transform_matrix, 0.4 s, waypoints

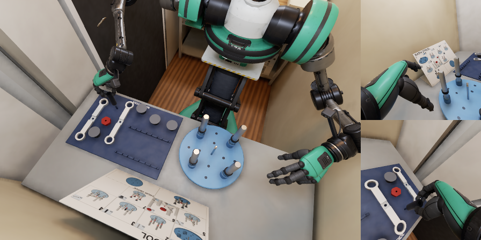R 425 -432 141, 2 1 -100, 49 -87 1, 16, tips 15 31 124, 24 61 125, 6 62 125, -10 41 59, -21 40 53. L 470 268 246, 26 -52 -81, -85 29 -45, 96, tips 15 12 123, 24 -105 124, 6 -106 125, -10 -40 66, -22 -39 60. Base. Camera 715 36 804, -42 -17 -89, -43 90 2
right matrix: 0.874 0.486 0.022 0.425 0.486 -0.874 0.005 -0.432 0.022 0.006 -1.000 0.141; gripper: 0.016; thumb: 0.015 0.031 0.124; index: 0.024 0.061 0.125; middle: 0.006 0.062 0.125; ring: -0.010 0.041 0.059; little: -0.021 0.040 0.053
left matrix: -0.468 -0.846 0.257 0.470 -0.802 0.285 -0.524 0.268 0.370 -0.451 -0.812 0.246; gripper: 0.096; thumb: 0.015 0.012 0.123; index: 0.024 -0.105 0.124; middle: 0.006 -0.106 0.125; ring: -0.010 -0.040 0.066; little: -0.022 -0.039 0.060
base: 0.000 0.000 0.000

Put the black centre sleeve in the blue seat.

right matrix: 0.699 0.709 0.090 0.439 0.708 -0.704 0.052 -0.373 0.100 0.027 -0.995 0.199; gripper: 0.001; thumb: 0.016 0.042 0.120; index: 0.023 0.055 0.124; middle: 0.006 0.057 0.123; ring: -0.010 0.042 0.056; little: -0.021 0.041 0.052
left middle: 0.005 -0.106 0.125; little: -0.021 -0.039 0.060
